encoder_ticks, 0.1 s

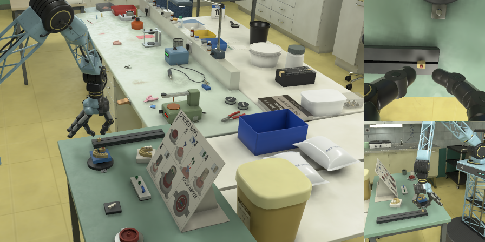R joints 20 45 36 113 -42 37 -118, 658 82 925, -1 0 -100, -95 32 1, 21, tips 0 -24 176, 30 125 157, 0 21 178, -30 119 162. Torso joints 581. Camera -192 -1585 1974, 55 69 -47, 79 -61 3
2278,2556,2455,3328,1565,2471,704,21,0,-24,176,30,125,157,0,21,178,-30,119,162,581

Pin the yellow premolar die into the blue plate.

2276,2558,2451,3328,1561,2467,706,22,0,-25,176,30,125,157,0,21,178,-30,124,158,581
